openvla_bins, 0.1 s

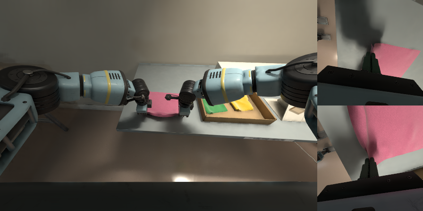R 127 49 648, 0 52 85, 7 -85 52, 2. L -80 38 662, 1 52 86, 6 -85 51, 2. Base. Head 0 49. Camera 571, 0 -66 -75

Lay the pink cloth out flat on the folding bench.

128 127 127 128 128 128 3 128 128 127 128 128 128 0 128 128 128 128 128
